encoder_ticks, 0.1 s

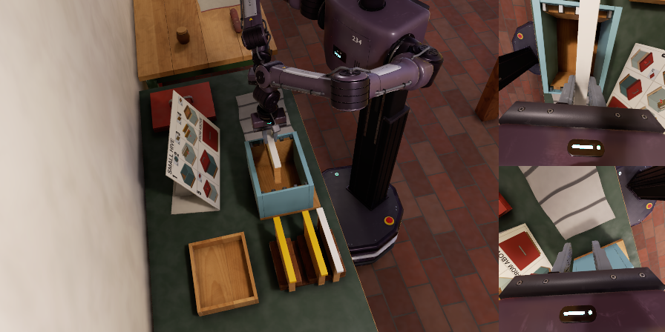R joints 99 81 -118 140 -77 -13 105, 280 -281 243, -1 0 -100, -67 74 0, 35. L joints 109 3 -111 93 -69 17 64, 435 -47 310, 0 0 -100, 90 -44 0, 21. Torso joints 872. Base. Camera 1013 791 1519, -30 -52 -80, -80 60 -9
3177,2965,711,3638,1173,1902,3245,35,3286,2080,784,3105,1262,2246,2772,21,872,0,0,2048

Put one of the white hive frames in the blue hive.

3177,2964,711,3637,1173,1902,3245,35,3246,2070,759,3093,1286,2211,2764,1,872,0,0,2048
